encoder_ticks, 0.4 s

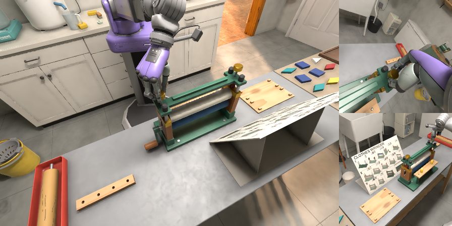R joints -26 100 73 -32 -80 59, 641 196 270, 1 0 -100, 84 -54 0, 24, tips 15 27 122, 24 66 123, 6 66 123, -8 29 64, -16 31 56. Torso joints 654. Base. Camera 991 241 586, -65 -4 -76, 2 100 -7
1747,3187,73,1688,1136,2720,24,15,27,122,24,66,123,6,66,123,-8,29,64,-16,31,56,654,0,0,2048

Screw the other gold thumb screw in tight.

1728,3182,105,1637,1011,2909,9,19,56,110,21,47,118,6,51,117,-8,29,63,-16,31,57,654,0,0,2048
